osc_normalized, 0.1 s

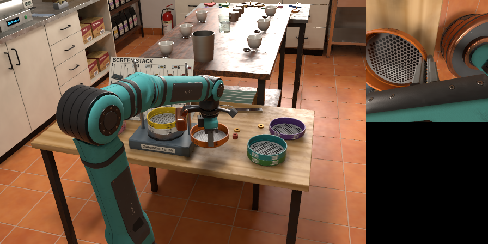R 492 69 110, 1 0 -100, -73 -68 0, 4. Base. Camera -422 -680 876, 62 61 -49, 67 -74 -6

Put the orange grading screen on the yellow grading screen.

[-0.112, 0.081, 0.095, 0.008, 0.007, 0.014, 1.00, 0.000, 0.000, 0.000]
